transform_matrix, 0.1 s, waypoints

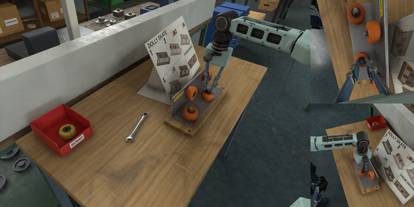R 337 -562 95, 0 1 -100, 97 -22 0, 22. Camera 408 220 615, 16 -74 -65, -97 -25 5
matrix: 0.224 0.975 -0.001 0.337 0.974 -0.224 0.006 -0.562 0.006 -0.003 -1.000 0.095; gripper: 0.022

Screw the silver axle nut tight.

matrix: -0.044 0.999 0.004 0.337 0.999 0.044 0.001 -0.561 0.001 0.004 -1.000 0.095
